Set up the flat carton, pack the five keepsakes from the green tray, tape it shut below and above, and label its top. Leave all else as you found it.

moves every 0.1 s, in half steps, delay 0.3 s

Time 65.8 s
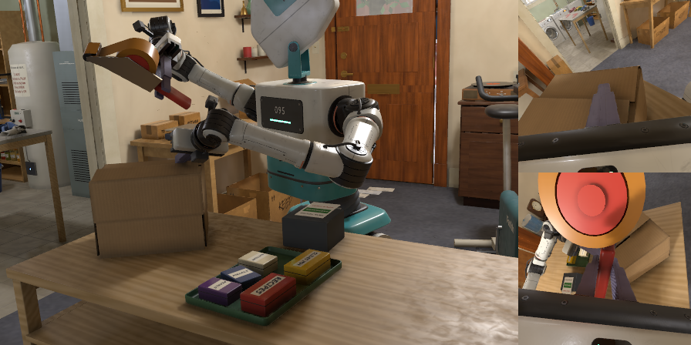C514 R430534635508561421437565543022e431527755 L444576611455545577589521540000e547574561

R448482448477524449500
R449482451481522447500
R450480453482520444500
R452482457482516444500
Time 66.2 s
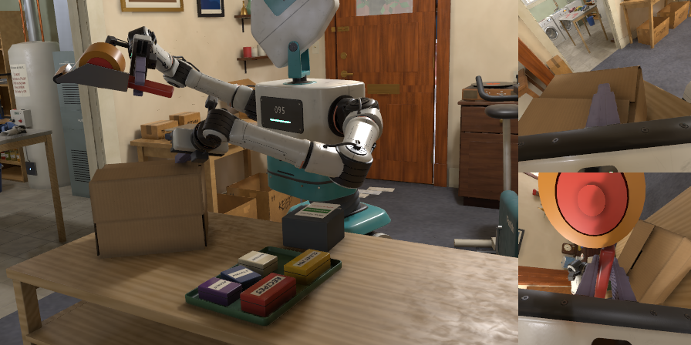C514 R419531625511545411473587541022e428531752 L444576611455545577589521540000e547574561

R454484460483512444500
R456484459485508443500
R459482462485504443500
R461482466486502440500
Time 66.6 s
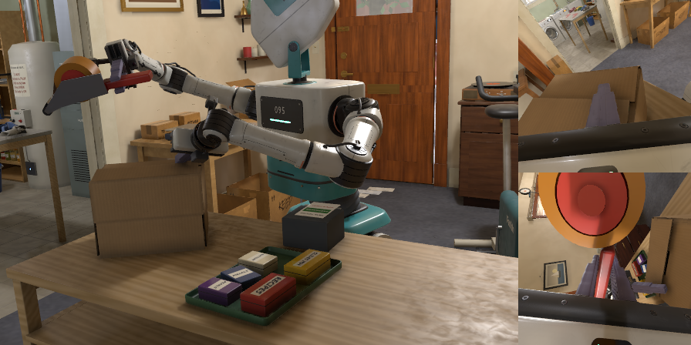C514 R407527614513524404526593527022e424538743 L444576611455545577589521540000e547574561

R462482468486502440500
R461482466487502442500
R459482467485500443500
R462486468485500443500
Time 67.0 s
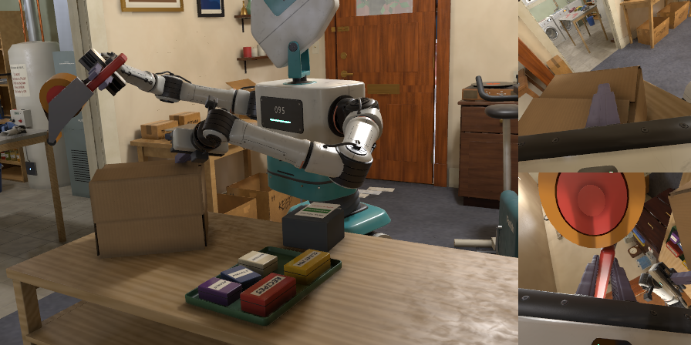C514 R398523606518506402568572517022e422544732 L444576611455545577589521540000e547574561

R462498472488500444500
R466512476491500449500
R474538484495502467500
R485560492498502483500
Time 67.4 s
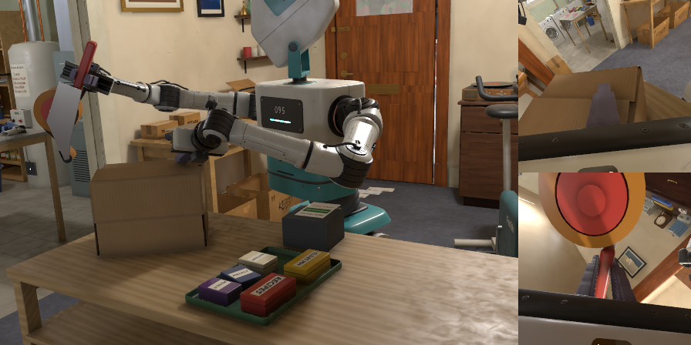C514 R390520599517487402593535511022e422551722 L444576611455545577589521540000e547574561

R490570498499500489500
R493568499500500491500
R502548499502500495500
R515526499501498497500
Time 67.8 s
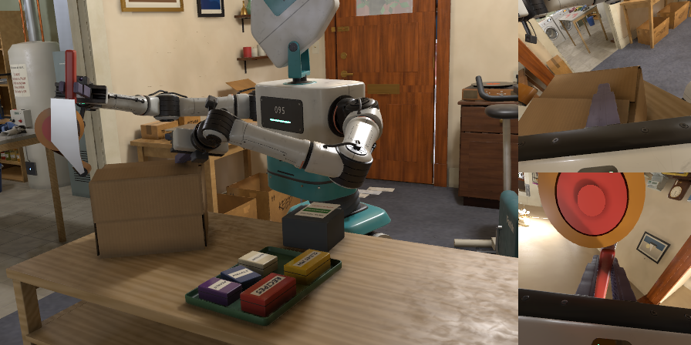C514 R386530597512480403599513510022e421560721 L444576611455545577589521540000e547574561

R522510500
R521504501
R517500498
hold
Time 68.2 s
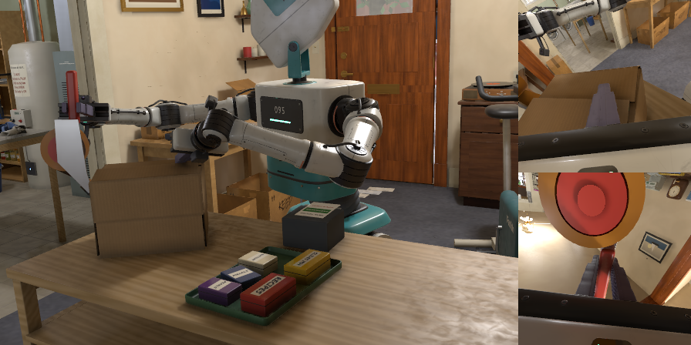C514 R387538597511480403599508510022e421564723 L444576611455545577589521540000e547574561

hold
hold
R507484496
R507466496499498494500
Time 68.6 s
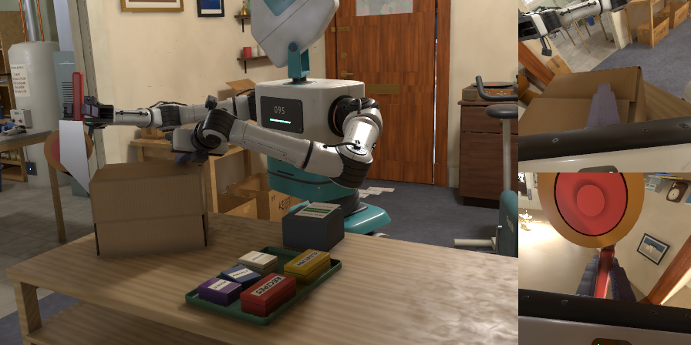C514 R389539597511480403599512509022e421565725 L444576611455545577589521540000e547574561

R510458497500498496500
R510458497
R512460497501498497500
R514460497499498498500
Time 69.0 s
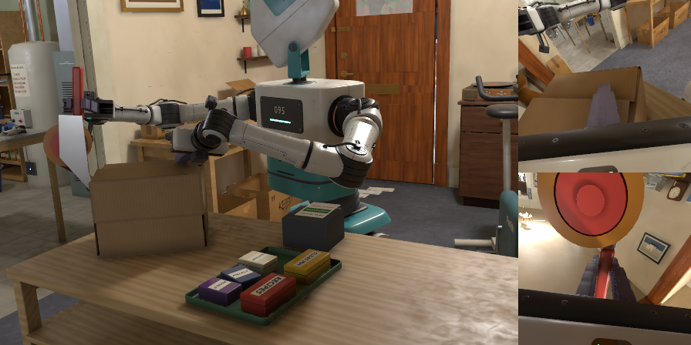C514 R389533597511480403599513509022e421561725 L444576611455545577589521540000e547574561

R522464500499498503500
R529474499499498507500
R537488502498498510500
R543504501499498512500
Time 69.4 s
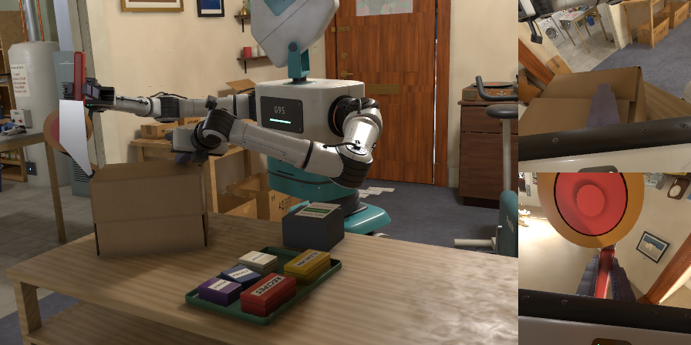C514 R392525597512480403598516509022e421557726 L444576611455545577589521540000e547574561

R545514500501498511500
R545514500499498512500
R546512504498500514500
R551514504500500513500
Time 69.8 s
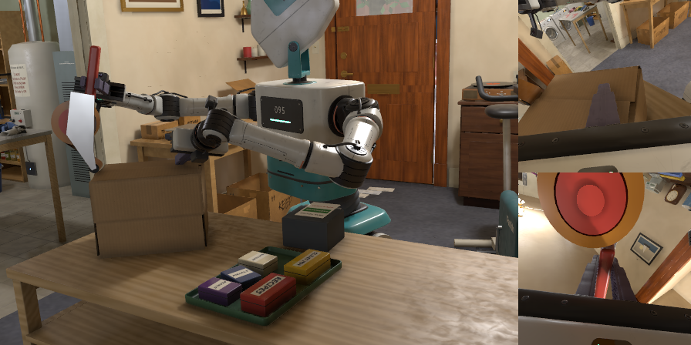C514 R401524598515480403596525509022e420557729 L444576611455545577589521540000e547574561

R555514502501498511500
R555516502501498511500
R553516503501498511500
R552516501500500509500
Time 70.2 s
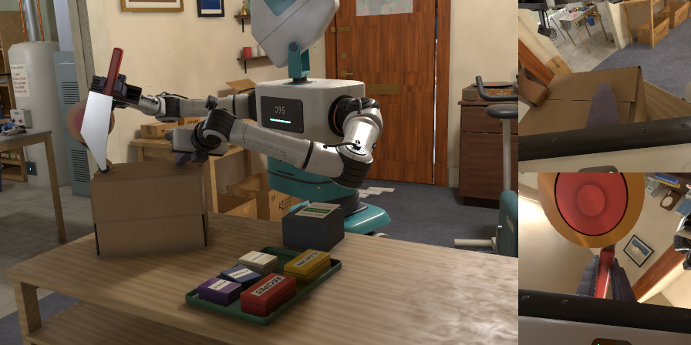C514 R412525599516480403593535509022e420559733 L444576611454545577589521540000e547574561

R549516500500500509500 L500522496
R543516501501498506500 L498514492
R527514500502498504500 L497500481
R513514500 L499488467496498497500
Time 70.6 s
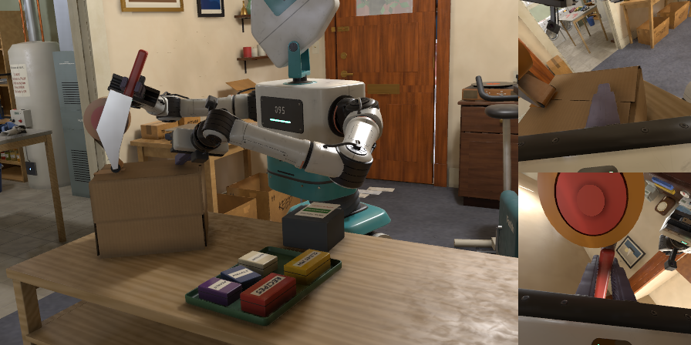C514 R425527601519481404588547508022e420559737 L444576611455545577589521540000e547574561

R504512500502500499500 L503486438
R504512498 L509492418
R501512497503500496500 L507506428
R504512498501500497500 L502516450
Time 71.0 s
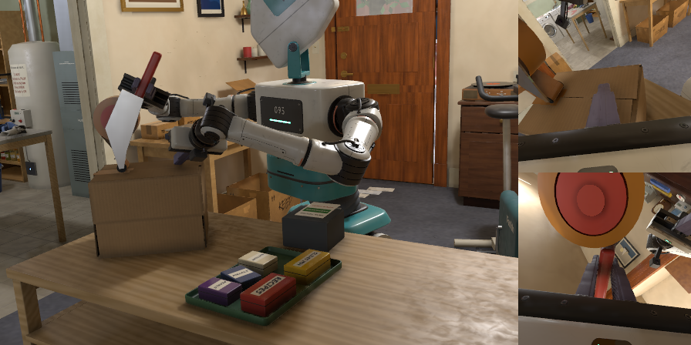C514 R430528601520482404586551508022e421559738 L445575604455547576589520541000e546572560

R509512500502500499500 L500524473
R518512500 L499528489
R534514501502500499500 L499530494
R552514501503498501500
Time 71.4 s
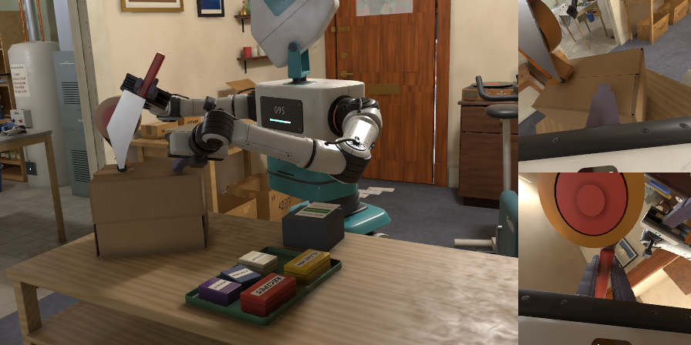C514 R432528601520482404584553508022e421559738 L446576592455546576589520540000e546571561

R561514501503498501500
R563514500502500499500
R561514501502500499500
R562514503502498499500
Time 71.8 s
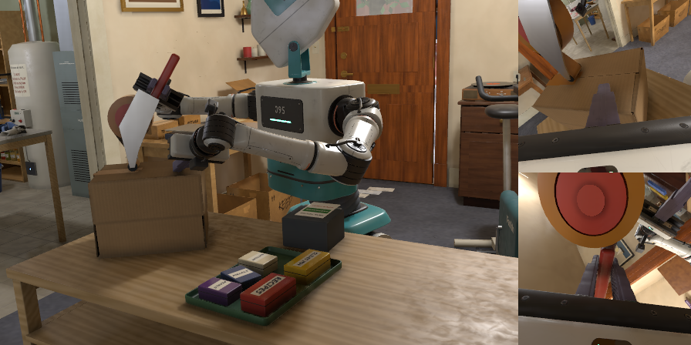C514 R443529603521483404582556508022e421556740 L446576592454544577589521541000e546572561

R563514502502498499500
R563514502503498501500
R563512502502498499500
R563512502502498499500
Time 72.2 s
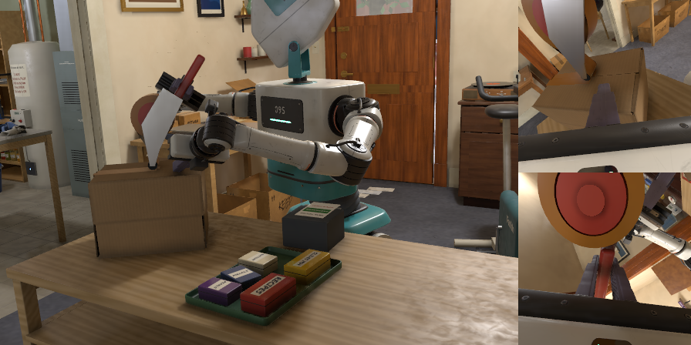C514 R455530604521483404580560507022e421553740 L446576592454544577589521541000e546572561

R561512501502500499500
R563512500500500500500
R563512502503498501500
R563512502503498501500
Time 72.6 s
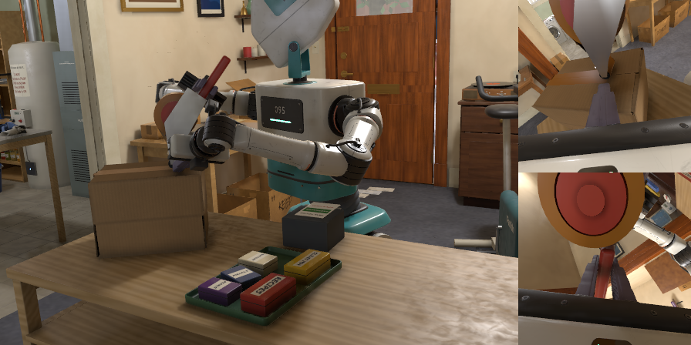C514 R472531606522484404577564507022e422546736 L446576592454544577589521541000e546572561

R556512501
R549512500502498499500
R545512500502498499500
R542514499500500500500
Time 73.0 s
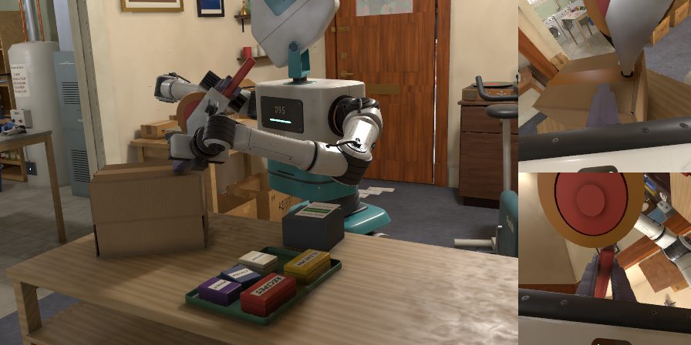C514 R486533607523484404574567507022e423541729 L446576592454544577589521541000e546572561

R533514499496500506500e507492468
R523522497497500513500e505492478
R510528497499500516500
R498530496498500514500
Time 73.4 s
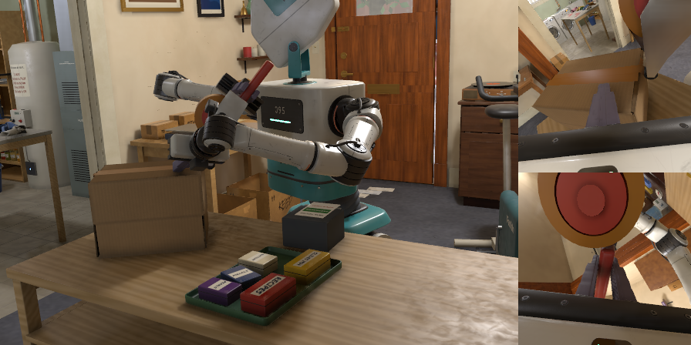C514 R495536608524485404573568507022e424539722 L446576592454544577589521541000e546572561

R487528495499500512500
R482526495500500509500
R487524495500500509500
R487522495
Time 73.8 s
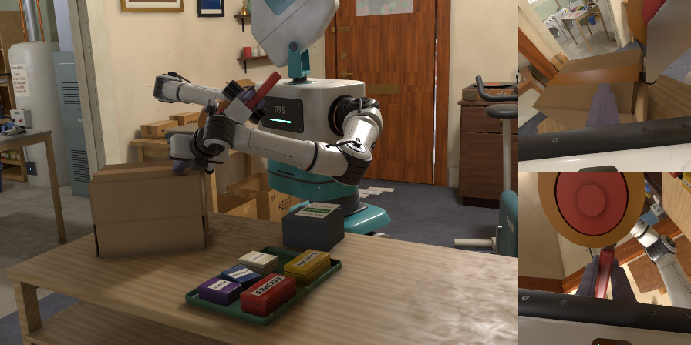C514 R496542608525486404567574507022e423542721 L446576592454544577589521541000e546572561

R488522495
R491522495
R491522495
R491520495499502507500e498508501
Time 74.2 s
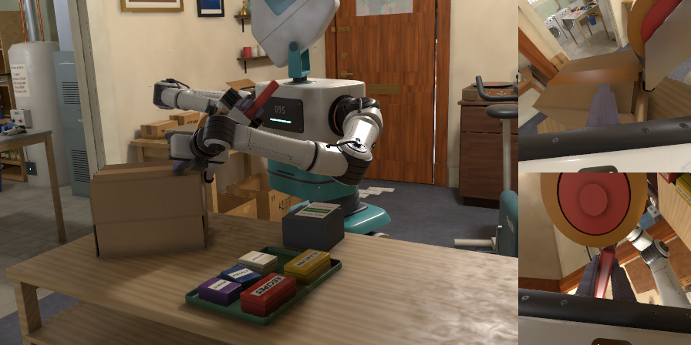C514 R495547607526487404566575507022e422547721 L446576592454544577589521541000e546572561

R489516496498502505500e497508504
R485510496499502503500e497504508
R480502496500502500500e497498513
R478494495502500499500
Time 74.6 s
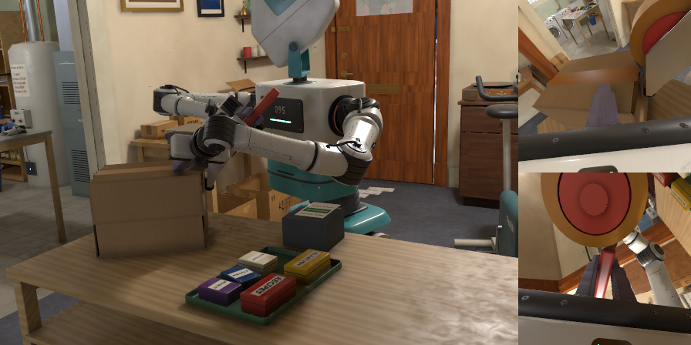C514 R495552607525486404567574507022e422551720 L446576592454544577589521541000e546572561

R478488495501500497500
R477488494499502498500
R477490494499502498500
R475488494499502498500
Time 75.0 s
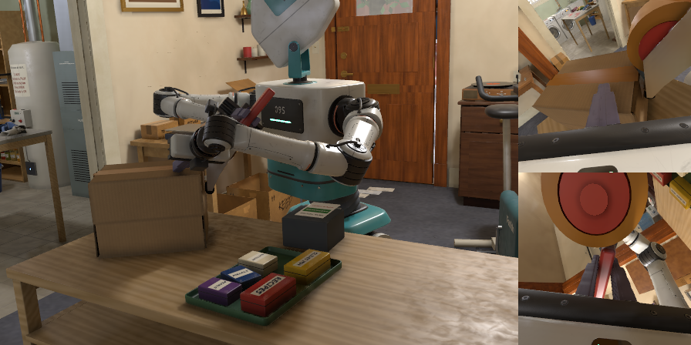C514 R492551607525486404571570508022e421552722 L446576592454544577589521541000e546572561

R473488495501502497500
R475490494501502497500
R475490494499502498500
R473490495499502498500
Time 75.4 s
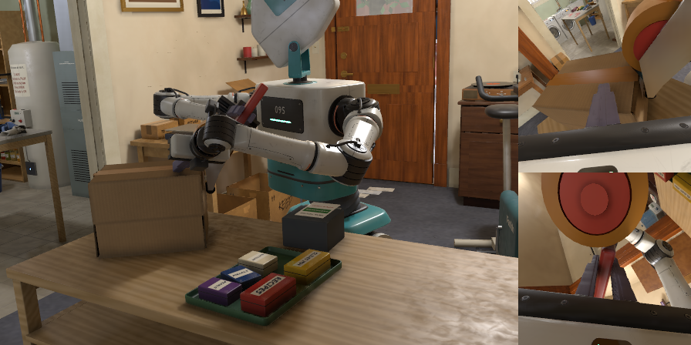C514 R489549607523485404576564508022e421553724 L446576592454544577589521541000e546572561

R472490494501502497500
R475492494499502498500
R480496496499502503500
hold
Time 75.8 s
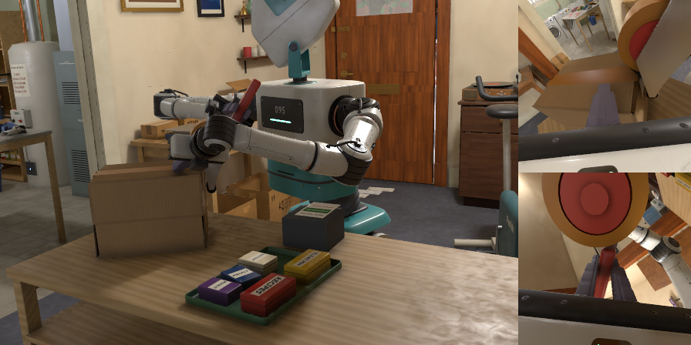C514 R487547606522484404581558509022e421555726 L446576592454544577589522541000e546572561

hold
R504496498 L504502494e498482496
R524488499500500509500 L507476488496500491540
R555472507499486512500e505462487 L514442484497496486540
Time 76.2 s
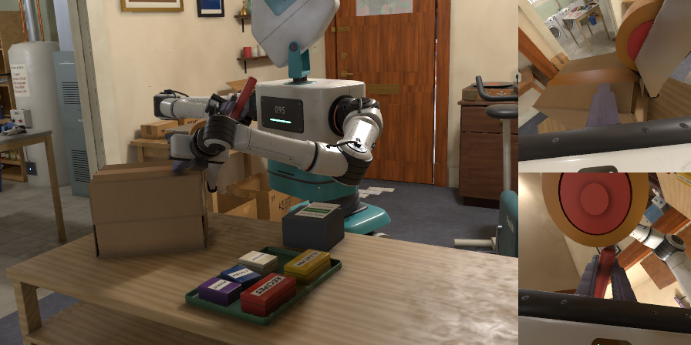C514 R486546607522483404582556509022e421555727 L446576592454544577589522541000e546572561

R571458517497472513500e505468497 L521422483498492479540
R573452522496458520500e503476510 L522426480501488466540
R568454525494450529500e501488511 L521438479503484456540
R559468529491452540500 L521452479507480454540
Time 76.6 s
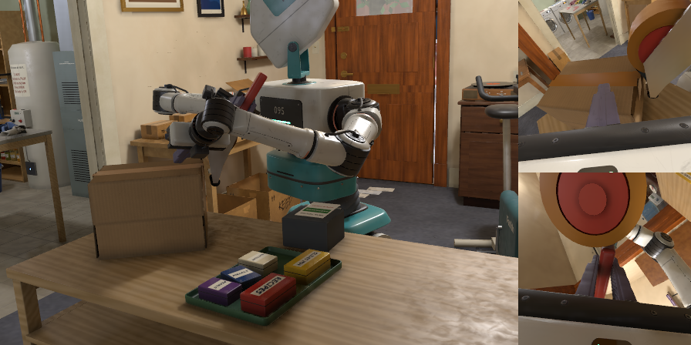C514 R496541608532484407577562516022e422549724 L449565588457550575589512544014e545563560

R548488530488460548500 L518468478509476455525
R536504527487466551500 L512484479509472455500
R524516526484470553500e503494487 L508494480510468457500
R515526526483474555500e503494487 L505502482512468461500
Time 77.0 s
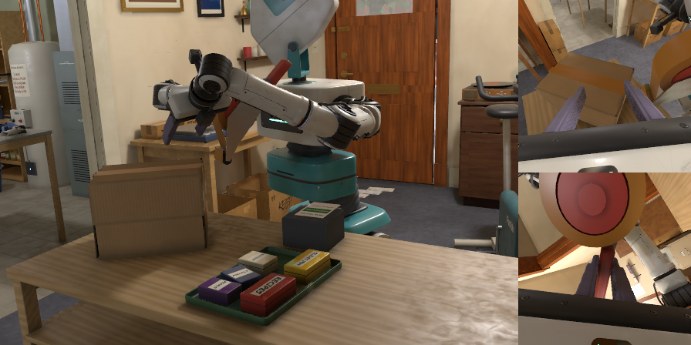C514 R509534613566495425547581535022e422546725 L453555583465560572580480556080e540550562

R509536522483478557500e505482491 L500510482513468463500
R503544519482478558500e506474490 L497516486514466464500
R498550519482476558500e508472489 L496520487515466466500
R491556518486476558500e509468491 L491526487515466466500
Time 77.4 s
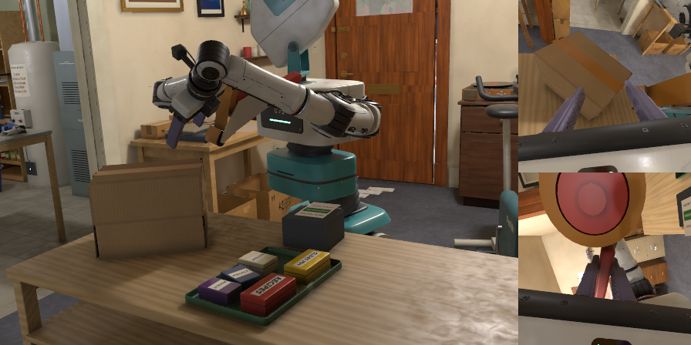C514 R512539619578518440502595531022e423544722 L454555578467565569553452570080e538545564

R486560518488476557500e512468488 L488528488517466467500
R484564517488476557500e512468488 L485530492517464467500
R479570517491476558500e514466484 L483534493517462467500
R475574517495474558500e516466479 L481536494518462469500
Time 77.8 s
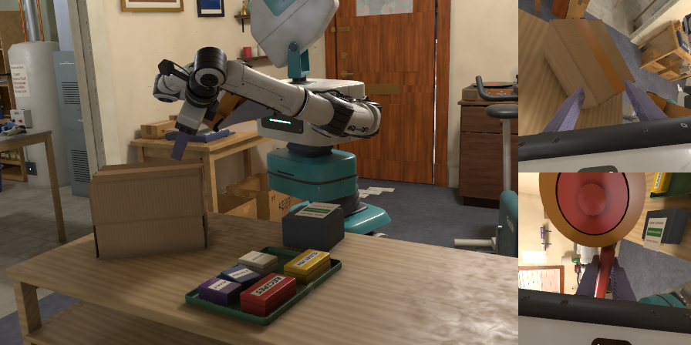C514 R511550622576543451461590519022e424539720 L453560576467565568523436573080e538545564

R472580516499472556500e520468472 L479538493520462468500
R467586514505470555500e522470467 L474544493521460465500
R461588515509470554500e526474458 L469546495521458465500
R457592517514468551500e528480453 L468550498524458466500
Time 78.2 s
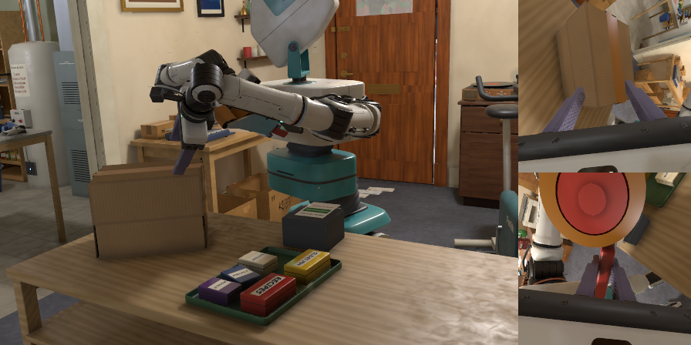C514 R506569627556575465420561501022e429531713 L449569574463564567480424562080e537549564

R453596518521468548500e531488445 L464554500526456467500
R453600518526470545500e534496434 L462554501528454466500
R452602517529470541500e541504429 L461554501527456464500
R452600517530472539500e544514427 L459554502526458467500
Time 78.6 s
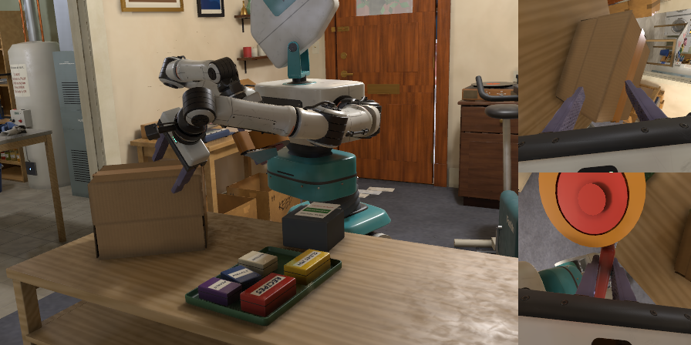C514 R496590630528595488405526484022e435527701 L442580574458562566443426534080e534553564

R456594515527474536500e543522432 L461550501523460471500
R471586510516482523500e528526453 L476534501514472480500
R489576505505492511500e511530472 L491514500506488490500
R498554501e499524489 L496504502
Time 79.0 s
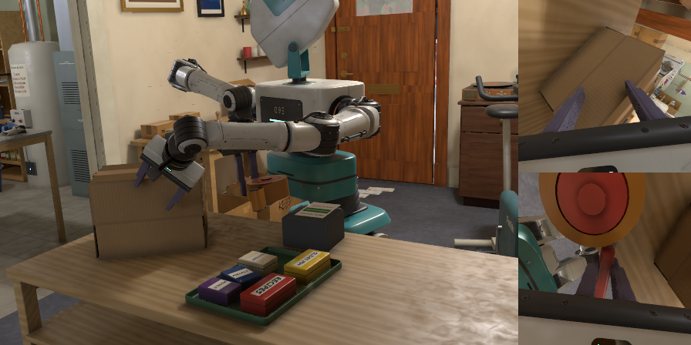C514 R487610634501599513405505468022e443528688 L434591574454560565421438501080e531557566

R503532501e495514498 L498500501500500500500
R502514499e493506504 L500500500
Re496502502
R501500502502500499500
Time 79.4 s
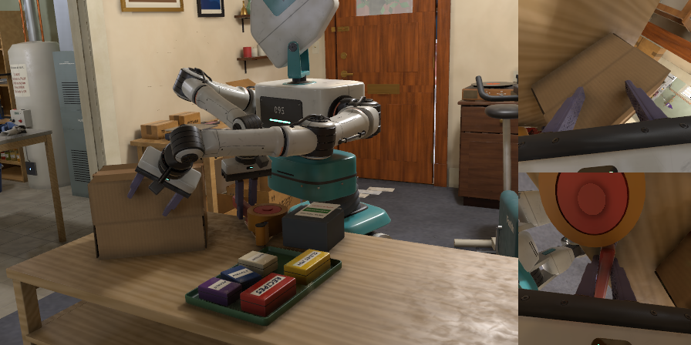C514 R485626634491598518407499463022e448535679 L432594575452561564417445491080e529558567

hold
R500498500500500500500
hold
hold
R500498500500500500500
